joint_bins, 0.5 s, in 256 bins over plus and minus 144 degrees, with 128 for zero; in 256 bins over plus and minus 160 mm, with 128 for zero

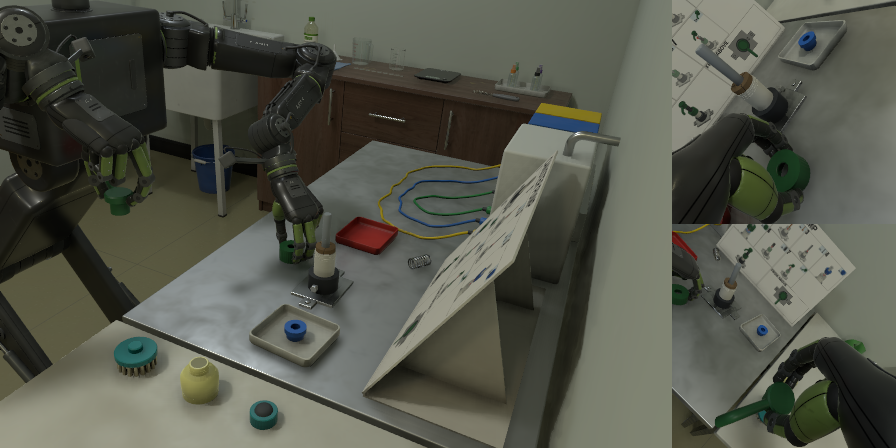R joints 69 75 -42 144 -100 87 -130, 341 -231 224, -1 0 -100, 97 26 -1, 31, tips 16 23 124, 24 68 126, 6 69 125, -10 43 56, -22 42 51. L joints 81 40 -104 118 39 -59 70, 445 70 21, 0 0 -100, -90 43 0, 37, tips 15 -22 124, 24 -75 125, 5 -74 125, -10 -43 56, -22 -42 51. Torso joints 376. Base. Camera 910 -747 563, -37 81 -46, 89 45 7

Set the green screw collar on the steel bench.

128 128 128 128 128 128 128 41 128 128 128 128 128 128 128 128 128 128 128 128 128 128 128 128 128 128 128 128 128 128 120 126 153 134 129 114 130 127 114 131 128 128 128 128 128 128 128 128 128 128
